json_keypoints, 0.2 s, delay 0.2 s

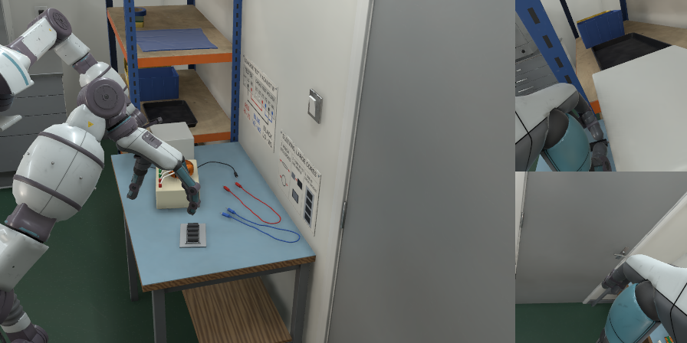R 655 -111 1304, 0 0 -100, 100 0 0, 119, tips 21 -13 152, 30 130 154, 6 130 155. L 148 915 845, 17 18 -97, 60 -80 -5, 0, tips 24 -43 134, 27 -70 136, 9 -56 78. Base. Camera 1093 -1122 1974, -19 86 -48, 97 24 4
{"right": {"points": [654.9, -111.5, 1424.4, 585.4, -111.2, 1304.4, 724.4, -111.3, 1304.4], "thumb": [21.3, -13.5, 151.9], "index": [29.9, 129.6, 153.6], "middle": [5.8, 130.2, 154.5]}, "left": {"points": [127.4, 893.2, 960.9, 153.7, 907.3, 844.2, 141.7, 923.3, 845.2], "thumb": [24.4, -43.3, 134.4], "index": [27.0, -69.8, 136.1], "middle": [8.7, -55.9, 77.9]}, "base": [0.0, 0.0, 0.000]}

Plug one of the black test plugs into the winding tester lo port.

{"right": {"points": [655.3, -111.1, 1424.3, 585.8, -110.8, 1304.3, 724.8, -110.8, 1304.3], "thumb": [21.3, -13.4, 152.0]}, "left": {"points": [127.1, 893.0, 960.4, 153.5, 907.1, 843.8, 141.5, 923.1, 844.7], "thumb": [26.4, -55.3, 128.4], "index": [30.0, -58.9, 129.1], "middle": [8.7, -55.9, 78.9]}, "base": [0.1, 0.0, 0.000]}
